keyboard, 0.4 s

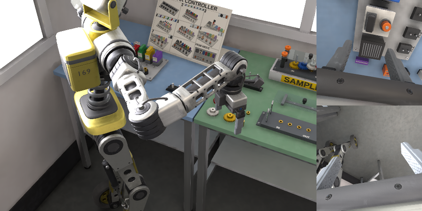R 184 881 918, 0 100 0, 38 0 -92, 110. L -282 1110 1839, 0 100 0, -51 0 -86, 61. Base. Camera 1232, -3 67 75, 100 4 0

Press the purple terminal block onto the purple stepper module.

L> a70 f22 w44 e1
